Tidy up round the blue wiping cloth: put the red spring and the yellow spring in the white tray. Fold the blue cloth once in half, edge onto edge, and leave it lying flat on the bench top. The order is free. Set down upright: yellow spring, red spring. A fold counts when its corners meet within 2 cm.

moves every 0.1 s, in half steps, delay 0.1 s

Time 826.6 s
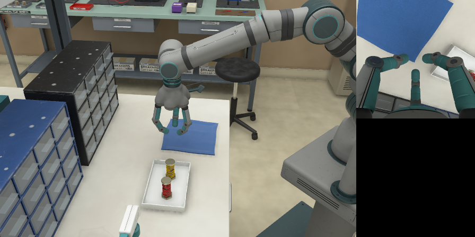C535 R496679493502600501483501401036t500472678i524514678m476513678e593576472

R501564505
R500566504
R501558503
R499538502
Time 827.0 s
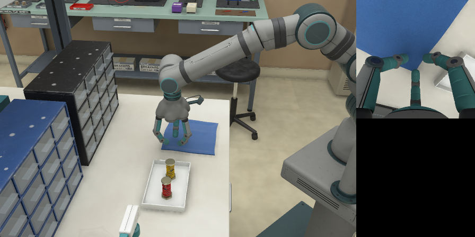C535 R496694495502600501483501401037t500471679i525514679m476514679e589580473

R500520500
hold
hold
hold
hold
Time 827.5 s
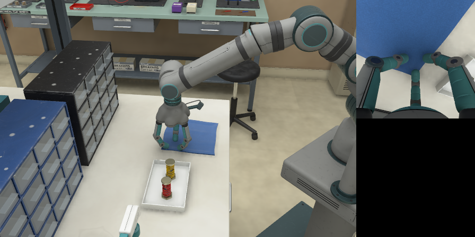C535 R496697495502600501483501401037t500471679i525514679m476514679e588582473

R500502500
R500506500m499501501
Ri501500501
R502506501
Rm498501501
Rt500504500i496498500m503498500
Rm504498500
R502508501t500504500i496498500
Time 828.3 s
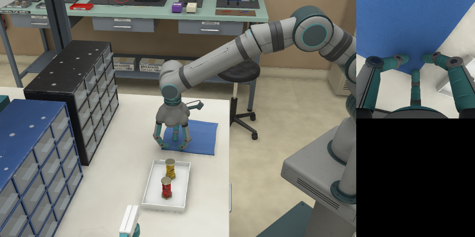C535 R495698495501600501483501401036t500472679i524514679m476514679e588582473

Rt500504500i496498500m504498500
Rt500504500i497498500m503498500
Rt500504501i497498501m503498501
R501508498t500504501i497498501m503498501
